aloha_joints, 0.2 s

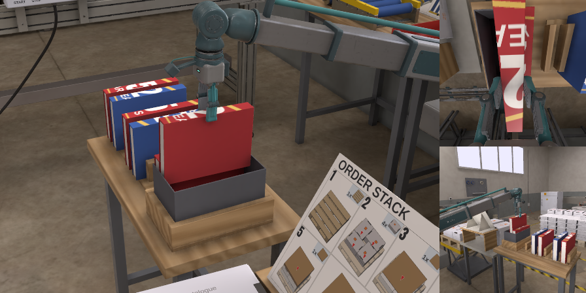R joints 10 105 188 179 0 -103 -10, 845 -145 292, 3 0 -100, 0 -100 0, 34. Torso joints 614. Camera 1401 1028 935, -39 -78 -50, -90 45 1
[0.182, 1.825, 0.188, 0.179, 0.007, -1.791, -0.176, 0.35, 0.614]

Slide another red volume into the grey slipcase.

[0.180, 1.758, 0.186, 0.177, 0.002, -1.744, -0.175, 0.00, 0.615]
